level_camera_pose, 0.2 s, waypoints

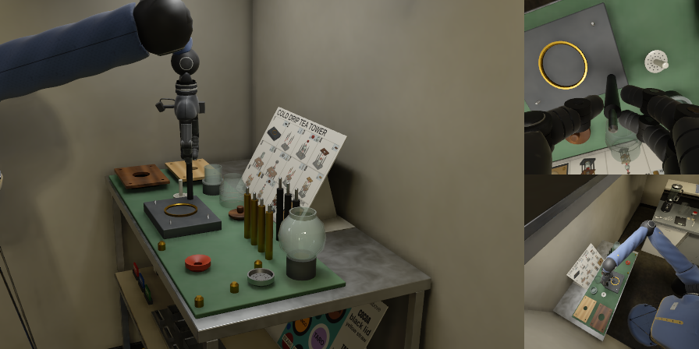R -206 467 1634, 1 100 1, -4 -1 100, 17, tips 0 -21 177, 15 19 178, -15 19 178. Base. Camera 643, 0 31 95, 100 -1 0
R449617658501600501496499600017t500500500i500500500m500500500 B500500500

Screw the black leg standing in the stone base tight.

R449617658500600500470500595017i500499500
